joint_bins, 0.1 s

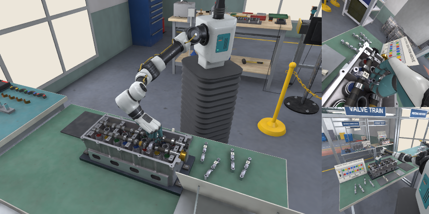R joints 27 62 66 92 -85 -65, 443 -566 165, 5 4 -100, 69 72 7, 12, tips 15 33 124, 24 60 125, 6 60 125, -9 40 60, -20 38 54. Torso joints 365. Base. Camera 1159 -775 853, -78 27 -57, 34 94 -3

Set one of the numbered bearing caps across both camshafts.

129 128 127 127 128 128 0 128 128 128 128 128 128 128 128 128 128 128 128 128 128 128 128 128 128 128
